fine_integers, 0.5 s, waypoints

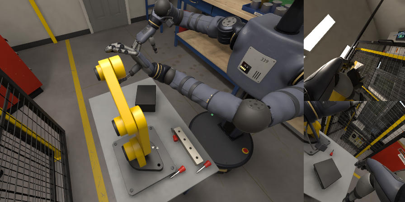R 481 -347 286, 0 0 -100, 100 0 0, 96, tips 15 -12 123, 21 106 124, 4 106 125, -13 107 122, -28 104 102. L 677 -166 403, 100 2 0, -2 51 -86, 96, tips 16 11 123, 21 -104 125, 4 -105 126, -13 -105 121, -27 -100 105. Camera 734 285 726, -25 -59 -77, -90 44 -4
48138,-34728,28591,-22211,-22212,6,9600,1496,-1195,12309,2110,10565,12424,397,10618,12530,-1253,10668,12163,-2814,10436,10223,67700,-16624,40298,-8240,14091,-7893,9600,1550,1067,12320,2113,-10358,12463,399,-10462,12565,-1261,-10478,12133,-2704,-9990,10459

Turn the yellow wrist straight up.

48135,-34730,28607,-22214,-22214,4,9600,1493,-1193,12310,2112,10562,12425,393,10616,12531,-1256,10666,12164,-2815,10434,10224,67553,-16324,40385,-8233,14012,-7948,6736,1512,-911,12452,2109,-8576,12567,402,-8988,12566,-1256,-8793,12142,-2738,-8362,10916
